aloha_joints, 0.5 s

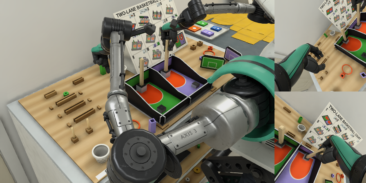R joints 92 40 -80 115 52 -89 73, 510 -74 176, 6 -3 -100, 100 -1 6, 0, tips 17 35 123, 17 53 125, 6 45 62, -10 43 56, -22 42 51. L joints 78 84 -50 124 88 -74 21, 444 280 243, 1 0 -100, -94 34 -1, 24, tips 15 -27 124, 24 -67 125, 6 -66 125, -10 -40 66, -22 -40 59. Torso joints 258. Base. Camera -109 700 707, 57 -54 -62, -69 -72 0
[1.354, 1.470, -0.875, 2.163, 1.528, -1.283, 0.362, 0.25, 0.015, -0.027, 0.124, 0.024, -0.067, 0.125, 0.006, -0.066, 0.125, -0.010, -0.040, 0.066, -0.022, -0.040, 0.059, 1.614, 0.699, -1.389, 2.013, 0.899, -1.552, 1.266, 0.00, 0.017, 0.035, 0.123, 0.017, 0.053, 0.125, 0.006, 0.045, 0.062, -0.010, 0.043, 0.056, -0.022, 0.042, 0.051, 0.258, 0.000, 0.000, 0.000]

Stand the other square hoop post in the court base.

[1.354, 1.470, -0.874, 2.163, 1.529, -1.284, 0.362, 0.26, 0.015, -0.027, 0.124, 0.024, -0.066, 0.125, 0.006, -0.066, 0.125, -0.010, -0.040, 0.066, -0.021, -0.040, 0.059, 1.606, 0.700, -1.396, 2.014, 0.891, -1.548, 1.268, 0.00, 0.017, 0.047, 0.119, 0.018, 0.043, 0.121, 0.006, 0.045, 0.062, -0.010, 0.043, 0.055, -0.021, 0.041, 0.051, 0.257, 0.000, 0.000, 0.000]
